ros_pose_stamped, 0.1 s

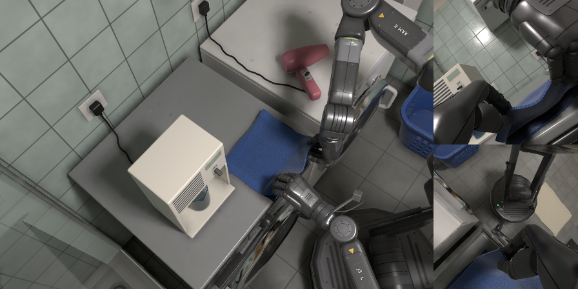R 299 -280 909, 51 -38 -77, -62 46 -63, 1, tips 15 36 125, 20 51 126, 4 52 127, -12 47 122, -28 49 109. L 408 -177 913, 47 -56 -68, -43 53 -73, 1, tips 16 -36 126, 22 -52 126, 5 -52 128, -13 -47 122, -28 -49 109. Camera 535 229 2001, 4 -45 -89, -99 8 -9
right_pose: {position: {x: 0.2987, y: -0.2799, z: 0.9094}, orientation: {x: -0.422, y: 0.842, z: -0.301, w: 0.151}}
right_gripper: {position: 0.0013}
right_thumb: {thumb_x: 0.0146, thumb_y: 0.0356, thumb_z: 0.1255}
right_index: {index_x: 0.0196, index_y: 0.0513, index_z: 0.1258}
right_middle: {middle_x: 0.0043, middle_y: 0.0524, middle_z: 0.1271}
right_ring: {ring_x: -0.0123, ring_y: 0.0474, ring_z: 0.1219}
right_little: {little_x: -0.0280, little_y: 0.0494, little_z: 0.1092}
left_pose: {position: {x: 0.4078, y: -0.1774, z: 0.9134}, orientation: {x: -0.311, y: 0.862, z: -0.374, w: 0.140}}
left_gripper: {position: 0.0009}
left_thumb: {thumb_x: 0.0156, thumb_y: -0.0362, thumb_z: 0.1261}
left_index: {index_x: 0.0224, index_y: -0.0520, index_z: 0.1260}
left_middle: {middle_x: 0.0048, middle_y: -0.0520, middle_z: 0.1276}
left_ring: {ring_x: -0.0128, ring_y: -0.0470, ring_z: 0.1219}
left_little: {little_x: -0.0276, little_y: -0.0488, little_z: 0.1090}

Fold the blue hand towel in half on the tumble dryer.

right_pose: {position: {x: 0.3126, y: -0.2960, z: 0.9501}, orientation: {x: -0.424, y: 0.846, z: -0.291, w: 0.143}}
right_gripper: {position: 0.0000}
right_thumb: {thumb_x: 0.0171, thumb_y: 0.0605, thumb_z: 0.1163}
right_index: {index_x: 0.0195, index_y: 0.0394, index_z: 0.1213}
right_middle: {middle_x: 0.0048, middle_y: 0.0424, middle_z: 0.1220}
right_ring: {ring_x: -0.0123, ring_y: 0.0473, ring_z: 0.1219}
right_little: {little_x: -0.0279, little_y: 0.0501, little_z: 0.1092}
left_pose: {position: {x: 0.4157, y: -0.1883, z: 0.9544}, orientation: {x: -0.314, y: 0.862, z: -0.370, w: 0.145}}
left_gripper: {position: 0.0000}
left_thumb: {thumb_x: 0.0177, thumb_y: -0.0642, thumb_z: 0.1152}
left_index: {index_x: 0.0202, index_y: -0.0397, index_z: 0.1211}
left_middle: {middle_x: 0.0049, middle_y: -0.0420, middle_z: 0.1225}
left_ring: {ring_x: -0.0128, ring_y: -0.0478, ring_z: 0.1218}
left_little: {little_x: -0.0270, little_y: -0.0487, little_z: 0.1087}
